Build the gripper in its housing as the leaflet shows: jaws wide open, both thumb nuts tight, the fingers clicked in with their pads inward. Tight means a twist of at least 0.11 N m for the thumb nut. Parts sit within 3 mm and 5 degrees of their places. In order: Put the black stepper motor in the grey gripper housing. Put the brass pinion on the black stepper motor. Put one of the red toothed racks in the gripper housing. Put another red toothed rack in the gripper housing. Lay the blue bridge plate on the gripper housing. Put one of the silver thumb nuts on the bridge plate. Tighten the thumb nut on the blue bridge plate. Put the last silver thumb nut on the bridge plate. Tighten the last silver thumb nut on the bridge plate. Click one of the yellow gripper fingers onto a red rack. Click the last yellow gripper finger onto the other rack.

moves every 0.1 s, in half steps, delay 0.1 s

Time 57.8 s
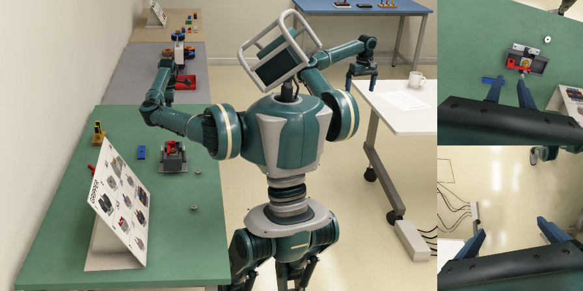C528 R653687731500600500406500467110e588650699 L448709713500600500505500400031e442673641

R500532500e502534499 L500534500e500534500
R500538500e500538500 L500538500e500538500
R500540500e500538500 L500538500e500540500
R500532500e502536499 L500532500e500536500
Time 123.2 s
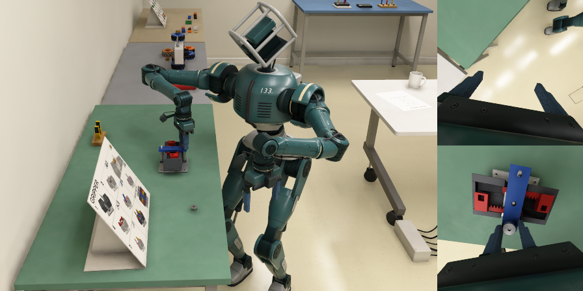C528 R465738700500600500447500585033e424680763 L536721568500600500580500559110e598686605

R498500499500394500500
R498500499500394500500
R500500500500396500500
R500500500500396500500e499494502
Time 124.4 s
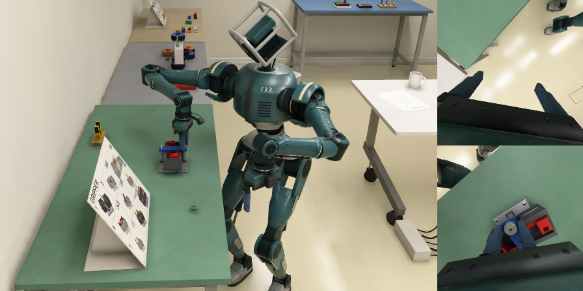C528 R464738699499600500481500402033e424680763 L536721568500600500580500559110e598686605

R501496498500396500500
R500498500500416500500
R500502500500444500477
R498500499500490500500
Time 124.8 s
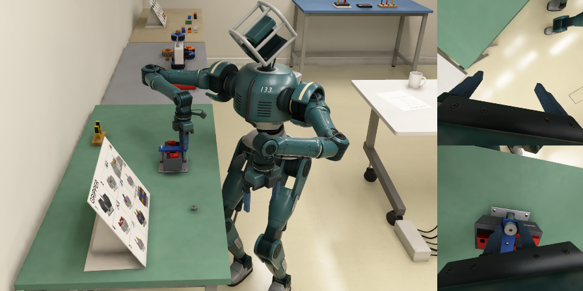C528 R465738699500600499548500412033e424680763 L536721568500600500580500559110e598686605

R498500499500536500500
R497500501502572501500e501492498
R499500502500596500500
R499500502500606500500
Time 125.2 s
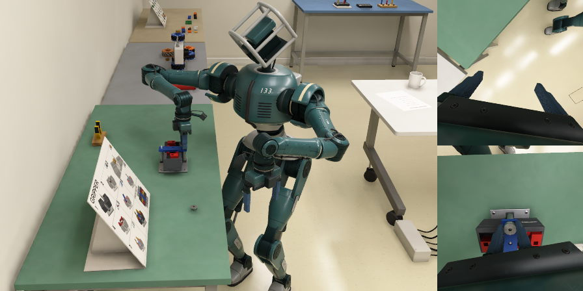C528 R464738699499600500516500401024e424680763 L536721568500600500580500559110e598686605

R499500502500606500500
R500500500500606500500
R500502500500606500500e500494500
R500502500500606500500
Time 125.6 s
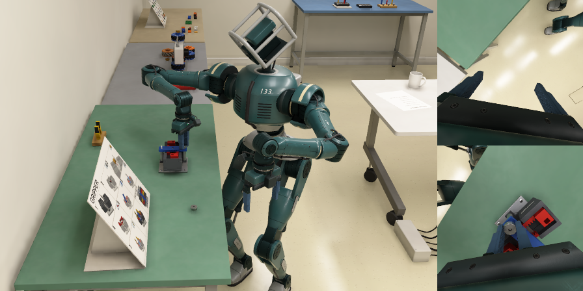C528 R464738699499600500441500420024e424680763 L536721568500600500580500559110e598687605

R500502500500606500500
R500502500500606500500
R500504500500606500500
R500502500500606500500
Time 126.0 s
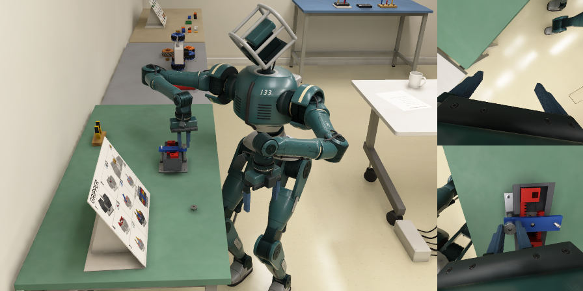C528 R464738699499600500401500486024e424680763 L536721568500600500580500559110e598687605

R500502500500606500500e497498501
R500502500500606500500e500496500
R500502500500606500500e499496502
R499502502500606500500e500500504
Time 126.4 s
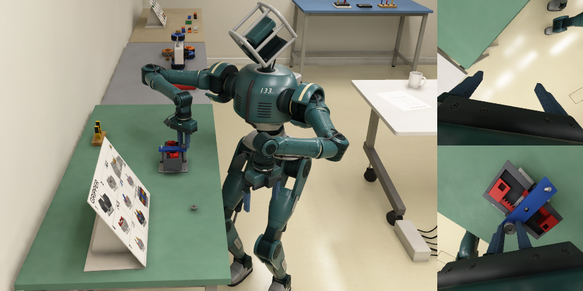C528 R465738699500600501422500562024e424680762 L536721568500600500580500559110e598686605

R499502502500606500500
R499502502500606500500
R500502500500606500500
R497502501500606500500
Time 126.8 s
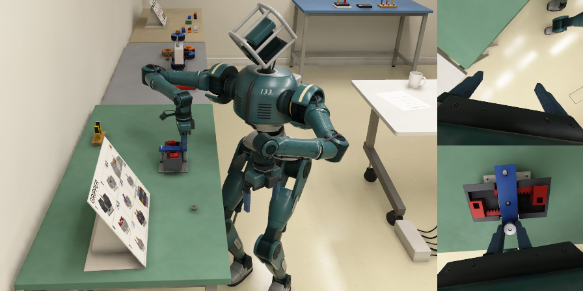C528 R465738699500600500490500599024e424680763 L536721568500600500580500559110e598687605

R497502501500600500500
R497502501500570500500e500496500
R500500500500462500500e501498498 Le500500500
hold
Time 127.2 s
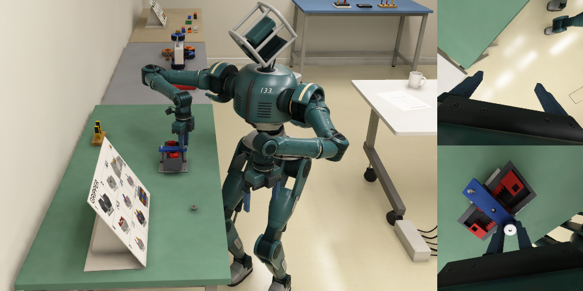C528 R464738699500600500541500591025e424680763 L536720568500600500580500559110e598686605

hold
hold
hold
R502498501500506500500
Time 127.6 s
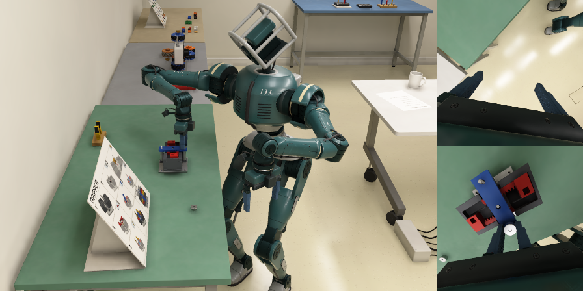C528 R464738699500600500521500598024e424681763 L536721568500600500580500559110e598687605

R502498501500514500500
R502498501500518500500
R502498501500516500500
hold
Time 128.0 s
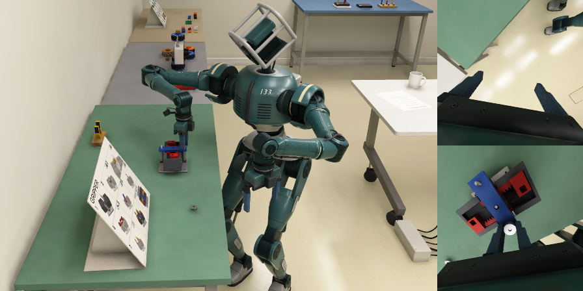C528 R465738699500600500530500596024e424681763 L536721568500600500580500559110e598687605

hold
R500498500500504500514
R499498502500504500509
R499498502500502500500
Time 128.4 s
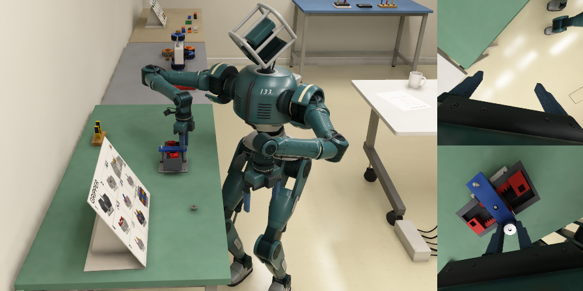C528 R465738699500600500532500595031e424681763 L536721568500600500580500559110e598687605

R500500500
hold
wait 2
R501474498500498500500
R503452491500492500511
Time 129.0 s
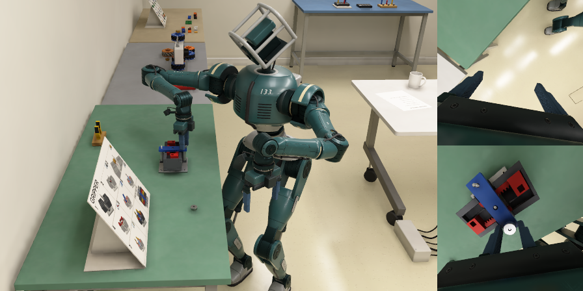C528 R465738699500600500533500595033e424681763 L536721568500600500580500559110e598687605

R508454454500468500500
R513474418500442500500
R514496403500426500500
R516514406500422500500e508498403
